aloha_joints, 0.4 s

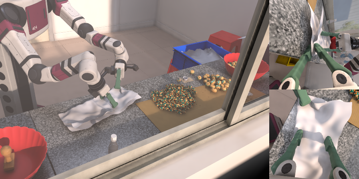R joints 42 29 80 52 -100 -41, 578 -271 770, 26 41 -87, 84 -54 0, 68. L joints 62 -11 34 66 -58 17, 588 -161 768, 18 -92 -36, 7 -36 93, 1. Torso joints 595. Camera 845 -1125 1433, -15 82 -56, 97 23 8
[1.091, -0.194, 0.593, 1.154, -1.009, 0.296, 0.01, 0.729, 0.502, 1.388, 0.912, -1.743, -0.721, 0.68, 0.595]

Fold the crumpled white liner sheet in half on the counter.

[1.091, -0.183, 0.580, 1.222, -1.001, 0.253, 0.17, 0.727, 0.498, 1.384, 0.906, -1.738, -0.725, 0.68, 0.595]
